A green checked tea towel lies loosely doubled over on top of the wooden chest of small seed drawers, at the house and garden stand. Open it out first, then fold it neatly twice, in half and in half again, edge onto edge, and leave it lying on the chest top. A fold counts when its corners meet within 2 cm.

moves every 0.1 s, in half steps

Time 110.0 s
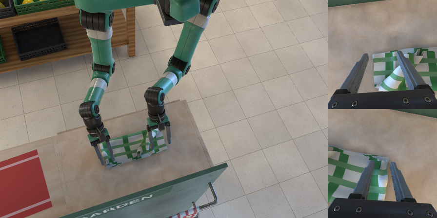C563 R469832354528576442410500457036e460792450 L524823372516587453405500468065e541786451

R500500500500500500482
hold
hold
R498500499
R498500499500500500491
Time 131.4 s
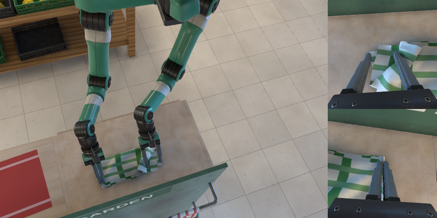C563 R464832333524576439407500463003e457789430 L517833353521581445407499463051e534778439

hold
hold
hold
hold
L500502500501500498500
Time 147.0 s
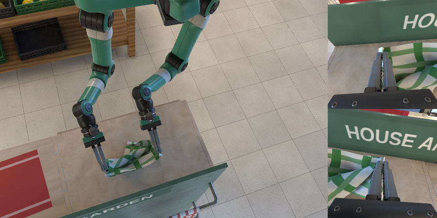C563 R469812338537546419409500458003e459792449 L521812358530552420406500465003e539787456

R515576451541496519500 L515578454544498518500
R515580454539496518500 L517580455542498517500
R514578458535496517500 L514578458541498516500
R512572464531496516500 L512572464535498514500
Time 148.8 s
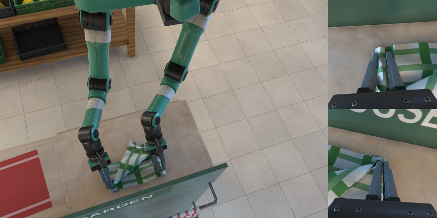C563 R472832328531573439411500455003e458788426 L525833347522579443407499463025e536777437

L512504507
L512504507502500501507
L515504507
L517504508
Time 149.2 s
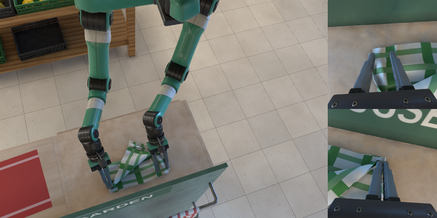C563 R472832328531573439411500455003e458788426 L527833348522580444407499463034e538778437

L521504509
L524504511
L530504513
L533504516
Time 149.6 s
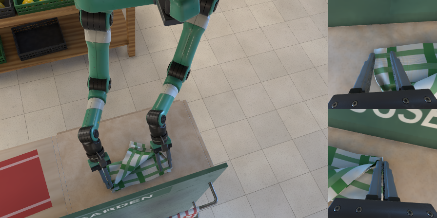C563 R472832328531573439411500454003e458788425 L531833349521580444407499463034e540780439

L538504516
L535502517
L526490512
L515478509501498498503
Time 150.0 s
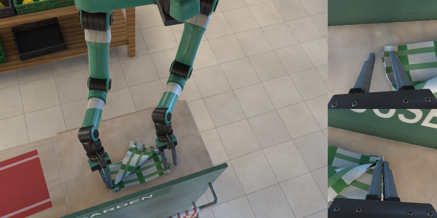C563 R472832328531573439411500454003e458788425 L536833352522580444407499463034e543782443

L498464509503492500500
L482456514505484504509
L463450522510472507500
L450450532511464509506
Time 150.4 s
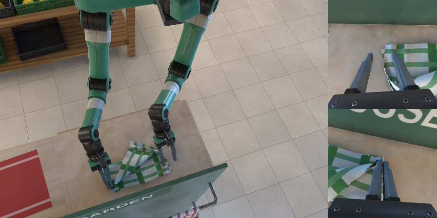C563 R472832328531573439411500455003e458788426 L533825354525582449411498454049e541781442

L438458541513460510500
L432470549514460511506
L427480555514460511500
L423486557514458511500
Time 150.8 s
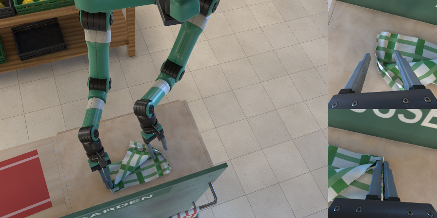C563 R472832328531573439411500455003e458788426 L521820362530587462425497434055e533776437

L420494555514458511500
L420500552514458511500
L423508544514462511500
L431512538513466510500
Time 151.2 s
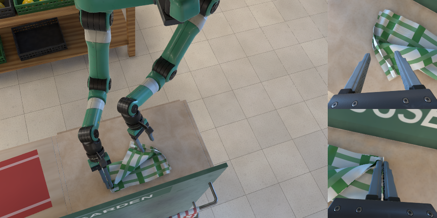C563 R472832328531573439411500455003e458788426 L508820371532592476442499418055e524769434

L448514528510474507500
L464510520505482506500
L480506510
hold
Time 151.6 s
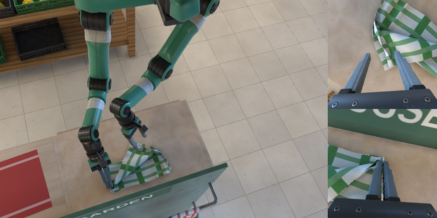C563 R472832328531573439411500455003e458788426 L502822374532593482451500413055e519764432

L497502500502498501500
hold
L500500500
hold
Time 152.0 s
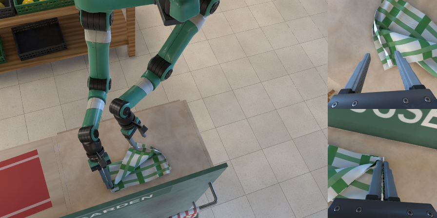C563 R472832328531573439411500455003e458788426 L502822374531593483451500413055e519764431

L494500495500502500481
L485504486497506500500
L471512472492514504463
L454526457488522506500
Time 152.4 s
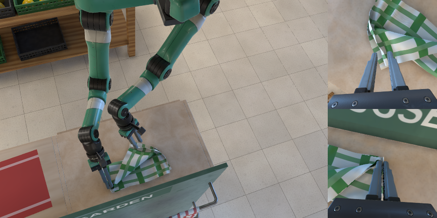C563 R472832328531573439411500455003e458788426 L499823371530593480448498415016e518762430

L446540456487528507478
L451548465487526507500
L465546480490520507500
L480540493494512505500
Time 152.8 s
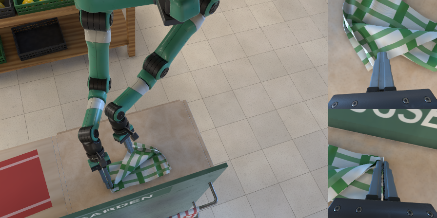C563 R472832328531573439411500455003e458788426 L492831366523593470437491423000e515757429

L492530504
L499518514
L503508525
L509504535
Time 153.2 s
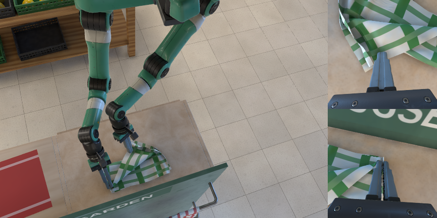C563 R472832328531573439411500455003e458788425 L491833368522592469436489424000e515760431

L510502543
L510502546
L509502547
L511502549
